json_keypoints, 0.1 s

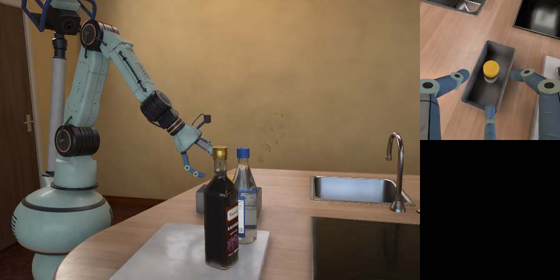R 311 -392 1066, 60 -29 -75, -71 -62 -33, 74, tips 0 -45 147, 39 22 147, -39 23 147. Camera -232 -1350 1320, 48 86 -16, 87 -49 -2
{"arm": {"points": [239.7, -357.5, 1156.4, 344.8, -362.4, 1081.9, 278.1, -421.1, 1051.1], "thumb": [0.0, -44.7, 146.6], "index": [39.2, 22.3, 146.9], "middle": [-39.1, 22.6, 146.6]}}

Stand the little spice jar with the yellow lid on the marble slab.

{"arm": {"points": [261.8, -370.4, 1127.9, 361.2, -376.7, 1048.3, 299.0, -430.0, 1021.5], "thumb": [0.0, -40.4, 146.6], "index": [35.1, 20.2, 146.8], "middle": [-35.2, 20.2, 146.6]}}
